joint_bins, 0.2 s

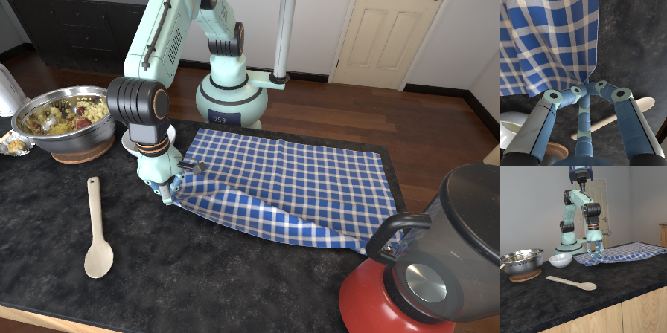R joints -1 41 66 0 66 36, 613 8 90, 0 0 -100, 82 -57 0, 0, tips 0 -2 146, 9 7 145, -9 7 146. Torso joints 292. Camera 944 243 570, -69 -9 -72, -17 99 3

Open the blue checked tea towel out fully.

133 154 88 128 143 135 51 128 128 128 128 128 128 128 128 128 128
